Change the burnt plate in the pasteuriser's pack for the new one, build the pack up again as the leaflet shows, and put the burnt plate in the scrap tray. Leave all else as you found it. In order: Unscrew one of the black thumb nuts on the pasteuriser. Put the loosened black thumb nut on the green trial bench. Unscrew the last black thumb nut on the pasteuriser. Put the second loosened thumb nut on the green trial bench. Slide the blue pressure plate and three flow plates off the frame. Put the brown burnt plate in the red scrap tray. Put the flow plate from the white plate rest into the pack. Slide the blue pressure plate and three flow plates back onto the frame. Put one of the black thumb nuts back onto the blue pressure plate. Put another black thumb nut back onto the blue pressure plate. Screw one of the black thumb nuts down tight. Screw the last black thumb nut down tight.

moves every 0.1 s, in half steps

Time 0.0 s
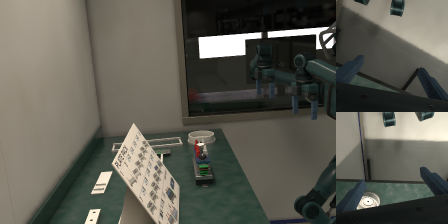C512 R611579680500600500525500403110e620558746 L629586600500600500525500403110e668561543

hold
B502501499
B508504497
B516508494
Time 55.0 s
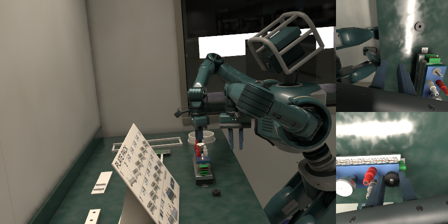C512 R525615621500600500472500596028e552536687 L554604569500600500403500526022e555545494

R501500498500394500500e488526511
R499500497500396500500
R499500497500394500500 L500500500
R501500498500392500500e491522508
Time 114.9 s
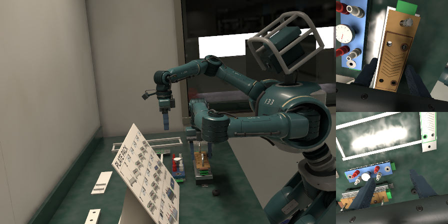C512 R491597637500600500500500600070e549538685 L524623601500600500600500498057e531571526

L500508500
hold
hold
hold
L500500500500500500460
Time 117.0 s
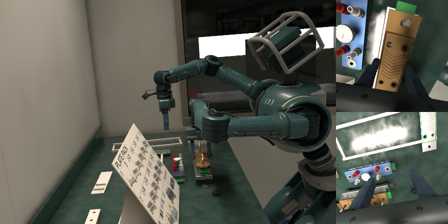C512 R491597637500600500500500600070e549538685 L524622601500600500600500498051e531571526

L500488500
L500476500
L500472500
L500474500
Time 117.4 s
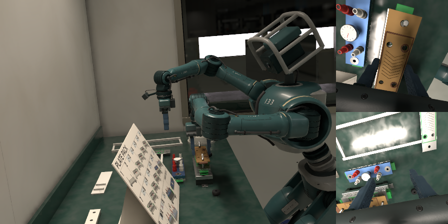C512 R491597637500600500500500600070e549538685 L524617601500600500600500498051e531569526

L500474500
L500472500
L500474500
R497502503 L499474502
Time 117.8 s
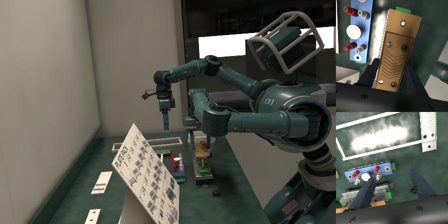C512 R491597637500600500500500600070e549538685 L525611601500600500600500498051e531566527

R489506520 L499474502
R479512538 L500474500
R475516545 L499476489
R473520544 L496478480
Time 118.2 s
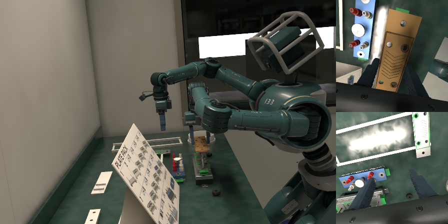C512 R486600645500600500500500600070e549541687 L524606599500600500600500498051e532563526

R474518542 L497480476
R475518545 L499482470500498500500
R475518545 L497488444500488500500
R473518544 L493496418500478500500
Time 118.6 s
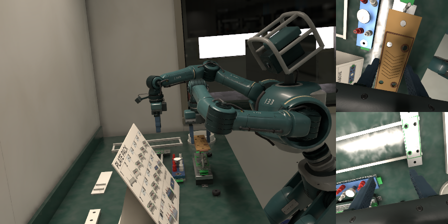C512 R481604655500600500500500600070e547545690 L524603589500600500600500504051e534562519

R473516544 L494504408500476500500
R475516545 L499508411498474499500
R474516546 L499506411498474499500
R473518544 L498502409498474499500e548504423
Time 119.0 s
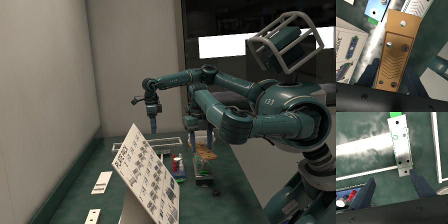C512 R475608665500600500500500600070e546549691 L523604569500600500597500524051e542565501

R479526533 L495500406500474500500
R484534524 L493500405500474500500
R485538520 L495502406500474500500
R484538516 L495504410498476499500
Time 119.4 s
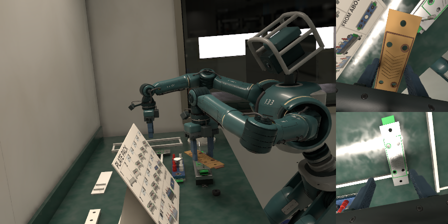C512 R471615671500600500500500600070e544554690 L522604548500600501590500543051e554567485

R484538516 L496504408498476499500
R485538514 L497502406500474500500
R491536508 L496502408500474500500
R497536501 L494506408498474499500
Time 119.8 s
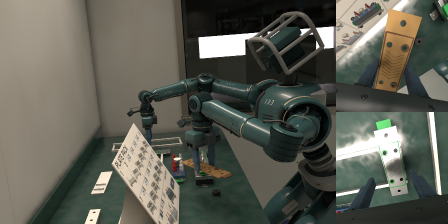C512 R469623673500600500500500600070e541560689 L521605530500600500582500558051e568571475

R503536499 L492508409498476499500
R503536499e496508499 L490510406500476500500
R501534498 L491514405500476500500e551506479
R501530498 L493518403500476500500
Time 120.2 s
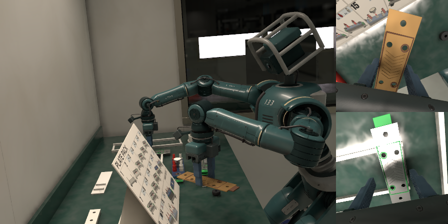C512 R469632673500600500500500600070e541562689 L519608507500600501568499574051e579573469

R501520498 L495512404499476502500
R500506500 L495508404498476499500
L493508403498476499500
L491510405498478499500
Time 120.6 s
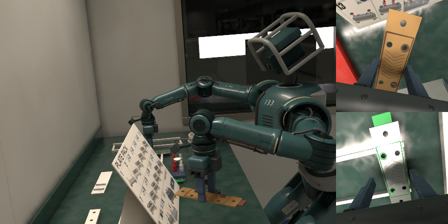C512 R469633672500600500500500600070e541563689 L518610485500600500553500585051e587575466

L490510406499478502500
L490512406499476502500
L492512403498476499500
L493510403498476499500
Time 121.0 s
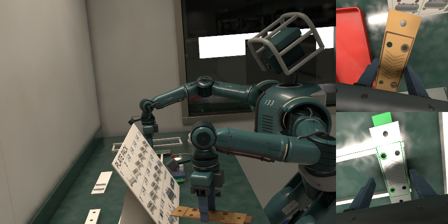C512 R469633672500600500500500600070e541563689 L516613464501600500537499593051e589576466

L493512405499476502500
L490514406499476502500e484492505
L488516408498478499500
L487518412498478499500
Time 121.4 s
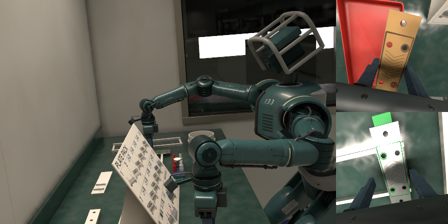C512 R469633673499600500500500600070e541563689 L514617443501600501520499598051e585575467

L490530434497482501500
L494540460497488501500
L497548470498492499500
L498548472500492500500
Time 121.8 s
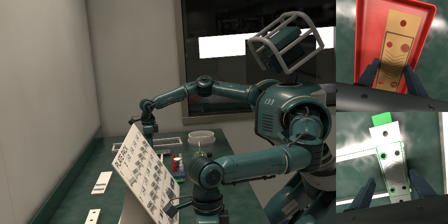C512 R469633673500600500500500600070e541563689 L513626433501600500510500599051e579576469

L500544481
L501536492
L501534498
L500532500
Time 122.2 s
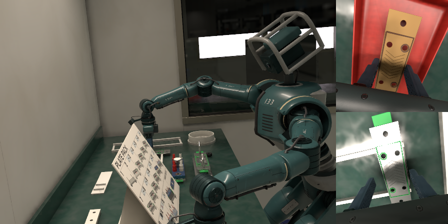C512 R469633672500600500500500600070e541563689 L513634432500600500509500600051e578579469

L500524500
L500514500
L499510502
L499510502
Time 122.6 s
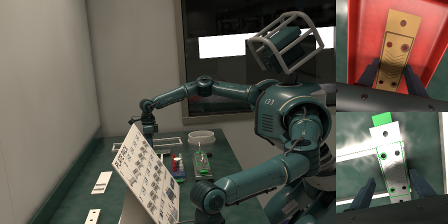C512 R469633672500600500500500600070e541563689 L513638432500600500509500600051e578580469

hold
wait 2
L500500500
L501502498
L501502498
